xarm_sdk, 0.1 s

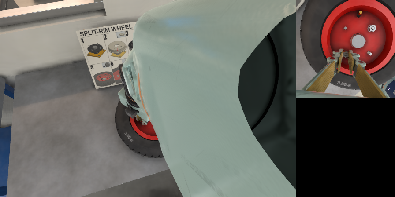R 646 -138 896, 0 0 -100, -93 -36 0, 18. Base. Camera 450 -39 1575, 35 -23 -91, -52 -85 1
arm.set_servo_cartesian([646.4, -137.9, 896.1, 179.9, 0.0, -69.0])
arm.set_gripper_position(88)
base.move(0.0, 0.0, 0.0)

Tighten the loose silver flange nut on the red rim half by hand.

arm.set_servo_cartesian([646.1, -138.8, 896.1, 179.9, 0.0, -88.9])
arm.set_gripper_position(46)
base.move(-0.1, -0.2, 0.0)
